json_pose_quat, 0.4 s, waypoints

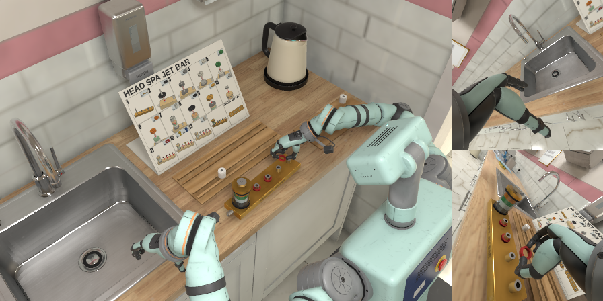R 485 -65 75, 15 19 -97, 60 76 24, 12, tips 14 20 90, 15 53 91, 5 37 59. L 356 479 272, 0 1 -100, -91 -42 -1, 81, tips 13 10 103, 18 -89 104, 3 -90 105. Base. Camera -89 690 1118, 50 -46 -73, -68 -73 -1
{"right": {"position": [0.485, -0.065, 0.075], "rotation": [0.038, 0.326, 0.937, 0.116], "gripper": 0.012, "thumb": [0.014, 0.020, 0.090], "index": [0.015, 0.053, 0.091], "middle": [0.005, 0.037, 0.059]}, "left": {"position": [0.356, 0.479, 0.272], "rotation": [0.004, -0.842, 0.539, 0.000], "gripper": 0.081, "thumb": [0.013, 0.010, 0.103], "index": [0.018, -0.089, 0.104], "middle": [0.003, -0.090, 0.105]}, "base": [0.000, 0.000, 0.000]}

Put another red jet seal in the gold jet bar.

{"right": {"position": [0.484, -0.054, 0.061], "rotation": [0.037, 0.326, 0.937, 0.118], "gripper": 0.011, "thumb": [0.014, 0.021, 0.090], "index": [0.015, 0.052, 0.091], "middle": [0.005, 0.037, 0.060]}, "left": {"position": [0.356, 0.478, 0.272]}}
